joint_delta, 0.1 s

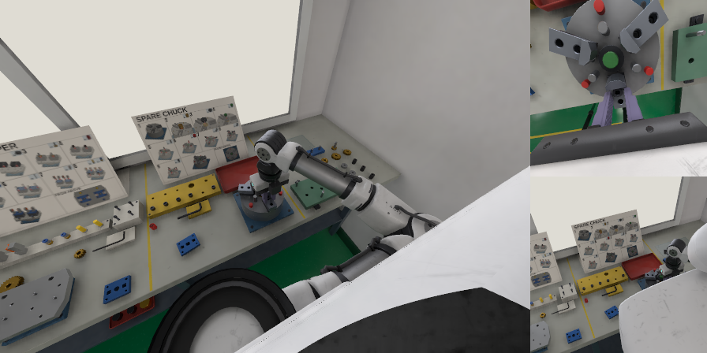R joints 97 84 -82 130 90 -99 32, 547 -197 974, 0 0 -100, 2 -100 0, 21. Torso joints 690. Base. Head -26 49. Camera 241 -34 1479, 59 -29 -75, -44 -90 0

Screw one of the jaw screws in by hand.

R499503503497504500398500 T499 B500500500
